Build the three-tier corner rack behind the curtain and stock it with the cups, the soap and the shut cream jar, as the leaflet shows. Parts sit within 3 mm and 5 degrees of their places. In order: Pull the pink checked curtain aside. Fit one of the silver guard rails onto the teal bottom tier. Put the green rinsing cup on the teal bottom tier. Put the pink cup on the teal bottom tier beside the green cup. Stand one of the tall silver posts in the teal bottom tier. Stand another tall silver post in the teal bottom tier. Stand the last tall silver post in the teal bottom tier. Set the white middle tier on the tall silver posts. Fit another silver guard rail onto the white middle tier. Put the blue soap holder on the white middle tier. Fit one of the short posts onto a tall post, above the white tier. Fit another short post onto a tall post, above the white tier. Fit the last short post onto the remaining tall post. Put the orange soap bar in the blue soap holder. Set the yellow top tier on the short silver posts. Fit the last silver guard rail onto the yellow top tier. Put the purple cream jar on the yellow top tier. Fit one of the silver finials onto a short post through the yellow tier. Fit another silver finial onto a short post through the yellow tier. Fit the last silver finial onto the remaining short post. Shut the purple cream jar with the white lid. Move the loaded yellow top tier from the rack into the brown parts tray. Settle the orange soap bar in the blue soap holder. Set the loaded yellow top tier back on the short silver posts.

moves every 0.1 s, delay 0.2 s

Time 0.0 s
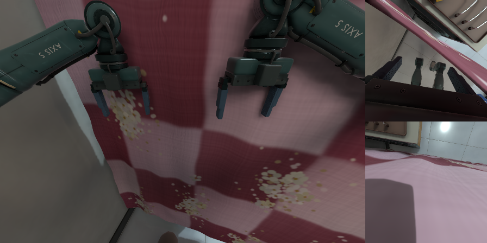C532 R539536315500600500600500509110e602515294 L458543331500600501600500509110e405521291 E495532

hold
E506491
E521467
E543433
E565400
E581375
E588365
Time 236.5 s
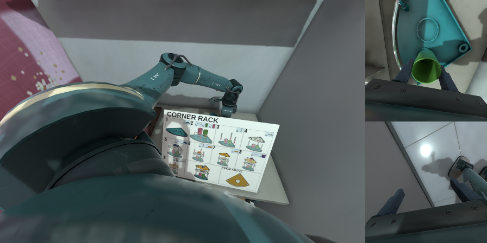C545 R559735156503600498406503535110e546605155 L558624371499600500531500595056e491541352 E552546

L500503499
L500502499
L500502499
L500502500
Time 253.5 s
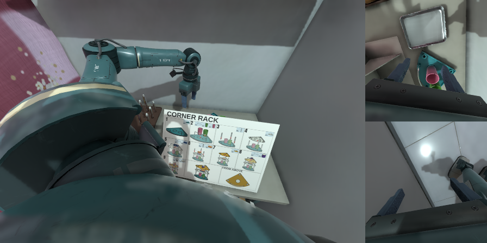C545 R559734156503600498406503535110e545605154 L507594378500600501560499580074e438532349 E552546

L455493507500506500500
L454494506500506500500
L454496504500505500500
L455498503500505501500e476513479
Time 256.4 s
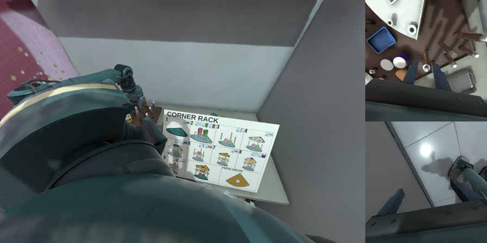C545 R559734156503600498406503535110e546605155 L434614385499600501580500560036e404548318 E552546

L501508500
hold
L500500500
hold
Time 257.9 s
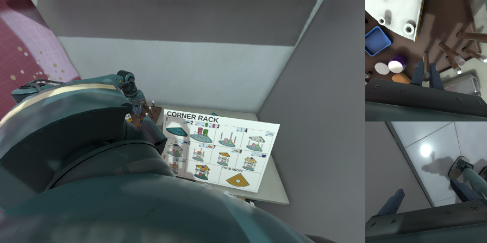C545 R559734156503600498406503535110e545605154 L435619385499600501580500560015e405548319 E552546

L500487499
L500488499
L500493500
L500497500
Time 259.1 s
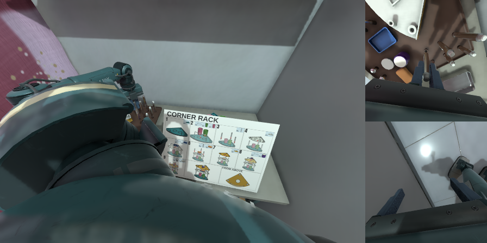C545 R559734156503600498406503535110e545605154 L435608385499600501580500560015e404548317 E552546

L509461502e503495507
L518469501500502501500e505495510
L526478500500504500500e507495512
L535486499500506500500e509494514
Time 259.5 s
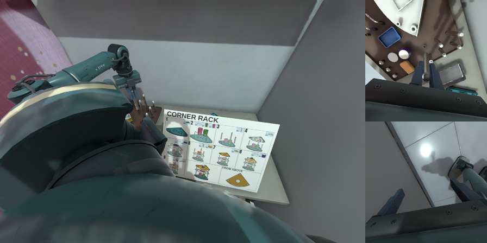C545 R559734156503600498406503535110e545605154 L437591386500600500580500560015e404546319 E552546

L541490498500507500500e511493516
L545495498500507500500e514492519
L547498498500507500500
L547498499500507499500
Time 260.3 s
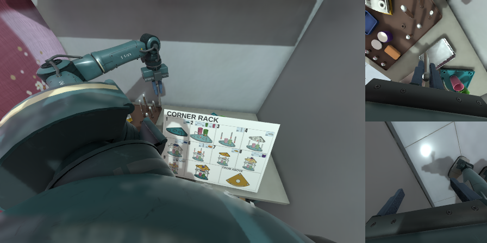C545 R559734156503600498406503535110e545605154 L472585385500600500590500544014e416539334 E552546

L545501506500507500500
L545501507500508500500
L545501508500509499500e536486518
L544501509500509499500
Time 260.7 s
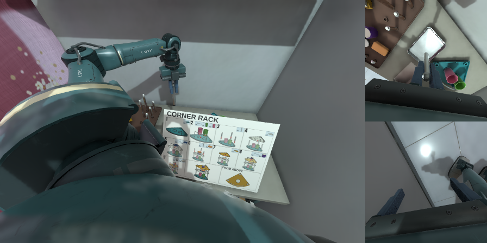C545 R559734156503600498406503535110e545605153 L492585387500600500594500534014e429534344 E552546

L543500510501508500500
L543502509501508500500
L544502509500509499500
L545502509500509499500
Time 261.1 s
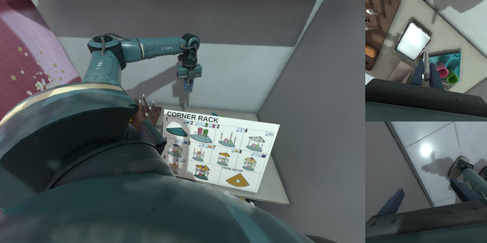C545 R559734156503600498406503534110e546605154 L510586391500600500598500522014e445529351 E552546

L546502509501508500500
L545501508501508500500
L544502508500508500500
L542504508500508500500
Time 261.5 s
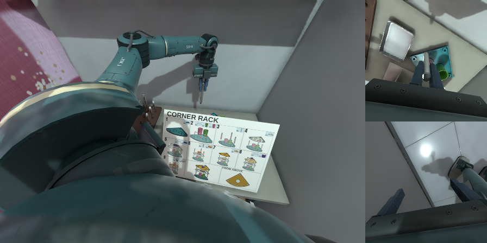C545 R559734156503600498406503535110e546605154 L530587394500600500600500509014e464527354 E552546

L540507507501508500500
L531514506501507499500
L521524505
L511535503500502500500
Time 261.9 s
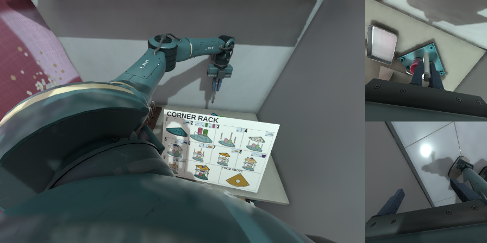C545 R559734156503600498406503535110e545605154 L547589397500600500600500498014e485529353 E552546

L505541500
L501535500501500500500
L499525500
L499513500
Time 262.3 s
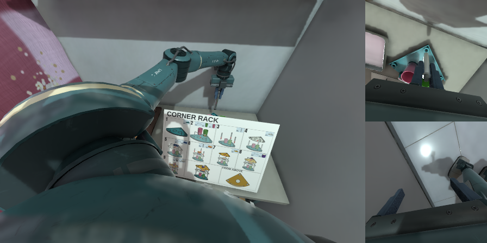C545 R559734156503600498406503535110e545605154 L551604398500600500600500495014e495537350 E552546

hold
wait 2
L499501500
L500503500
L501505499
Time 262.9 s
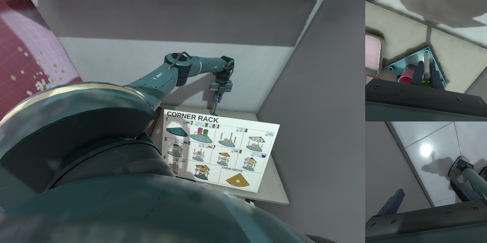C545 R559734156503600498406503535110e546605154 L551609398500600500600500495014e496540350 E552546

L501505499
L501505499
L501505499
L501504499
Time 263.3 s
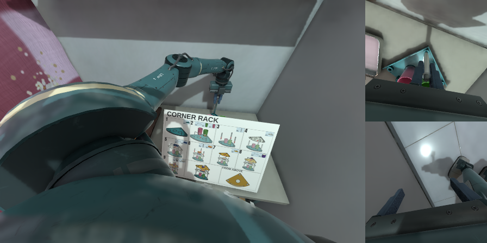C545 R559734156503600498406503535110e545605154 L551610398500600500600500495014e496541350 E552546

L500503500
L500503500
L501503500
L501503501
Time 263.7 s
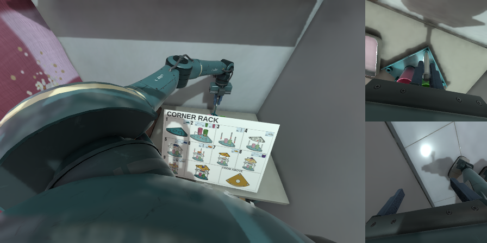C545 R559734156503600498406503535110e545605154 L552612398500600501600500495014e496542350 E552546

L501502501
L500502500
L500502499
L499503500
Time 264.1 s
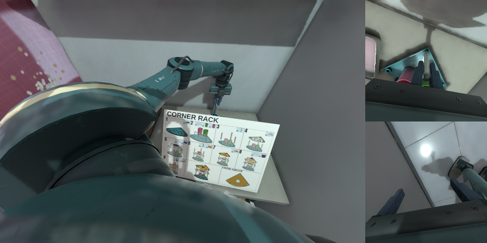C545 R559734156503600498406503535110e545605154 L552613398500600500600500495014e498543349 E552546

L500503500
L500504500
L500505501
L500500501
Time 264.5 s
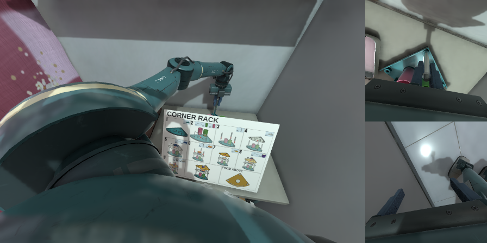C545 R559734156503600498406503535110e546605154 L552614398500600500600500495014e498543349 E552546

hold
hold
hold
hold
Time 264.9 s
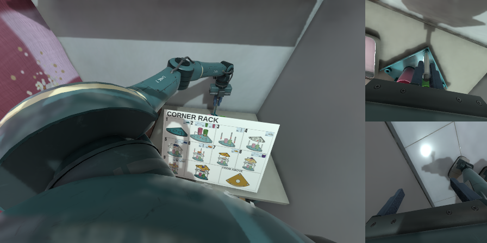C545 R559734156503600498406503535110e545605154 L552614397500600500600500495014e498543349 E552546

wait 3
L499500501
L499501501
L500502500
L500503500
L500504500
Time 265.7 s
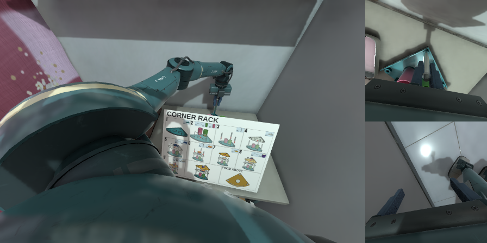C545 R559734156503600498406503535110e546605154 L552614398500600500600500495014e497543349 E552546

L500506500
L500507500
hold
L500508500
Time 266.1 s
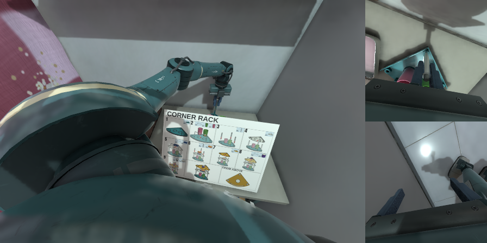C545 R559734156503600498406503535110e546605154 L552614398500600500600500495014e497543349 E552546

hold
L500506500
L500503501
L500504502
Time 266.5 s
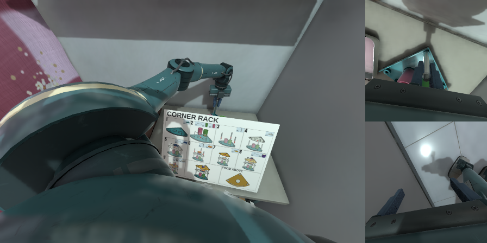C545 R559734156503600498406503535110e546605154 L552616397500600501600500495015e498544349 E552546

L499505502
L499506502
L500507502
L500508502
L500509502
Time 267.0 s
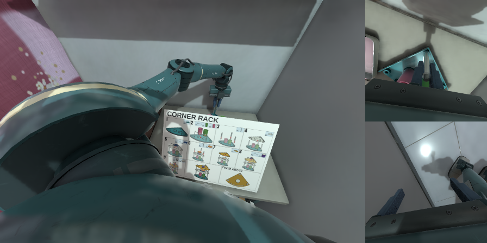C545 R559734156503600498406503535110e546605155 L552616398500600501600500495014e498544349 E552546

L500510502
L500511502
L500512502
L501502502
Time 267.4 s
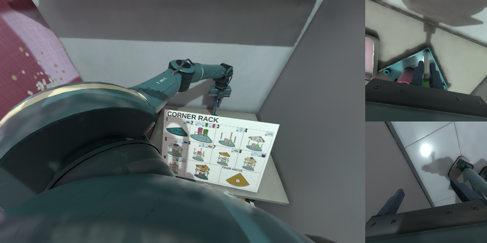C545 R559734157503600499406503535110e546605155 L552616398500600501600500495014e499545349 E552546

hold
hold
hold
hold
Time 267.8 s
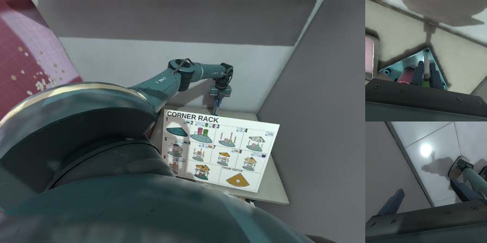C545 R559734156503600498406503535110e546605154 L552616397500600500600500495014e498544349 E552546

hold
L500501501
hold
hold
hold
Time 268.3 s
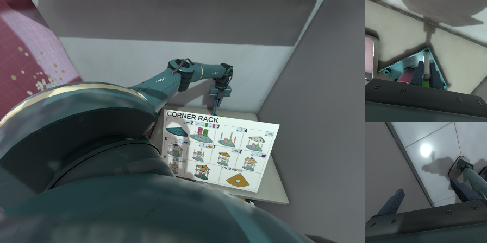C545 R559734156503600498406503535110e546605154 L552616397500600501600500495014e498544349 E552546

L500500500
hold
hold
hold
L500501500500500500517
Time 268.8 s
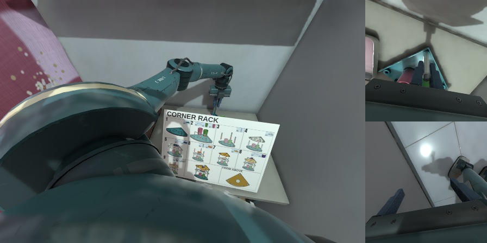C545 R559734156503600498406503535110e546605154 L552616397500600501600500495014e497544349 E552546

hold
L500500500
hold
hold
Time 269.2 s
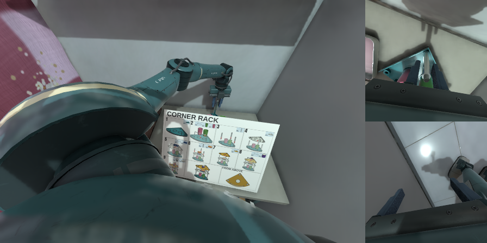C545 R559734156503600498406503535110e546605154 L552616397500600501600500495031e497544349 E552546

hold
hold
L500491500
L500481501
L499469500
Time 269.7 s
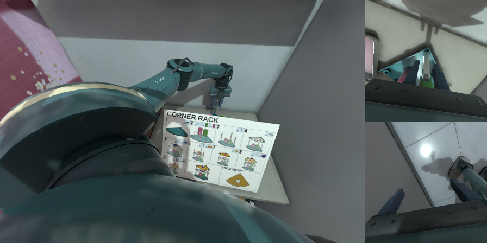C545 R559734156503600498406503535110e545605154 L552616397500600501600500495031e497544349 E552546

L498464498499499500500
L497466496499496500500
L498475492500492500500
L498486489500487500500
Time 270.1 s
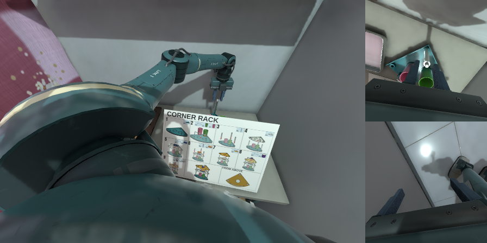C545 R559734156503600498406503535110e546605154 L551603397500600500600500496031e494538351 E552546

L497495486499483500500
L497498485499482500500
L497499484500482500500
L498498483500481500500
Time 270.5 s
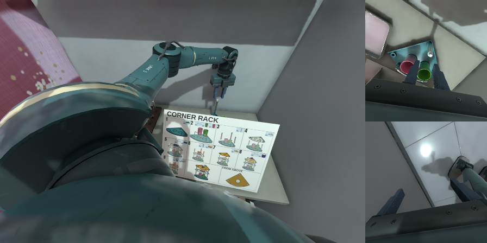C545 R559734156503600498406503535110e545605154 L550597392500600500599500517031e488534353 E552546

L498498482500481500500
L497499482500482500500
L496501482499482500500
L496501482499482500500
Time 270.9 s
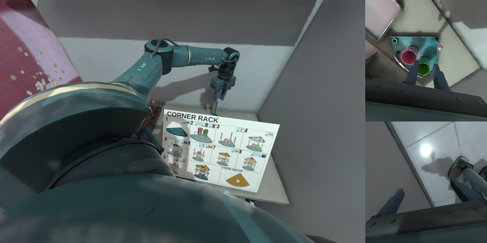C545 R559734156503600498406503535110e545605154 L549597384500600501591500542031e482532354 E552546

L497501482500482501500
L497500482500482501500
L496500483499482500500e492495500
L495500483499481500500
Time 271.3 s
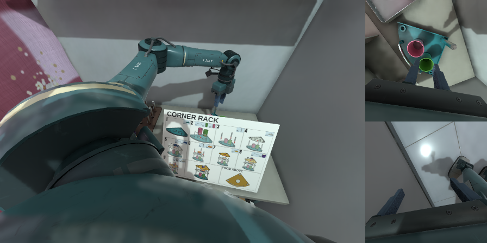C545 R559734156503600498406503535110e546605154 L548597377500600501576500565031e478531354 E552546

L496499483500481500500
L497499482500482500500
L496500482500482500500
L496500482500482500500
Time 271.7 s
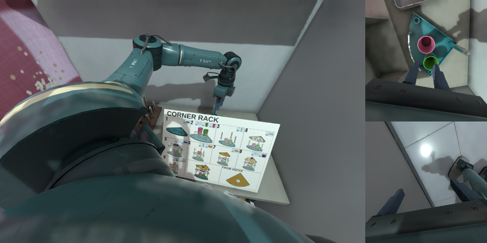C545 R559734156503600498406503535110e545605153 L546596369500600500556500583031e474529355 E552546

L498502482500482500500
L500511482499482500500
L501520483499484500500
L501523486500487500500
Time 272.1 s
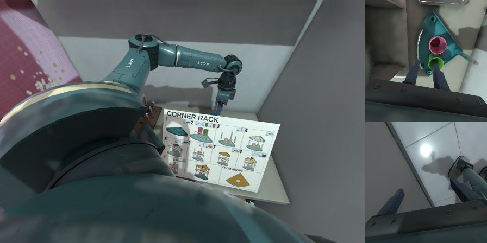C545 R559734156503600498406503535110e545605153 L545597362500600500532500595031e471529355 E552546

L502520490500491500500
L502512495
L500505499500499500500
hold
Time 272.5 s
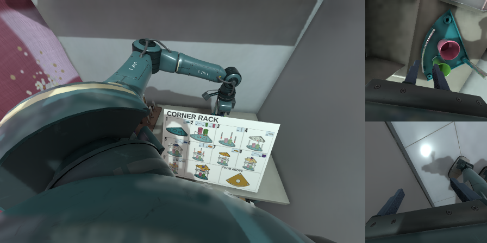C545 R559734156503600498406503535110e545605153 L546606356500600500516500599031e472532355 E552546

hold
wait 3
L500505499500500500492
L500512497
L500520496
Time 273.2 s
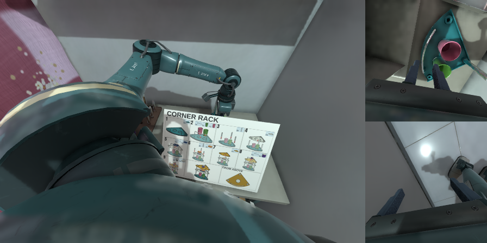C545 R559734156503600498406503535110e545605153 L546606356500600500515500599031e473532355 E552546

L500525496
L501527497e508508499
L500528497e508508499
L500528499
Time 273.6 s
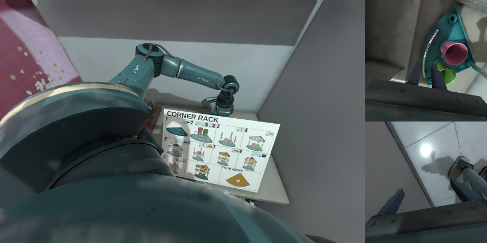C545 R559734156503600498406503535110e545605153 L546614355500600500516500599023e474535355 E552546

L499528500
L499523502
L500517501
L500509500
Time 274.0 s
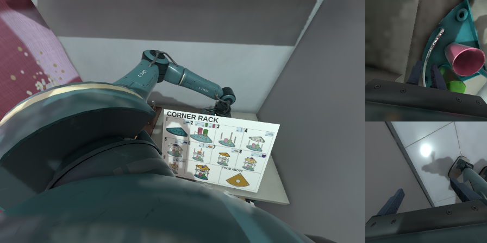C545 R559734156503600498406503534110e545605154 L546626354499600500515500599023e477540354 E552546

hold
hold
hold
L500500499500500500476
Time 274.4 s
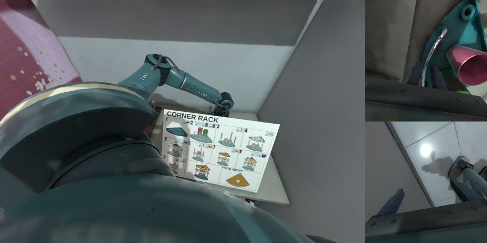C545 R559734156503600498406503535110e545605154 L546630354500600500515500599023e478542354 E552546

hold
L500500499
hold
hold
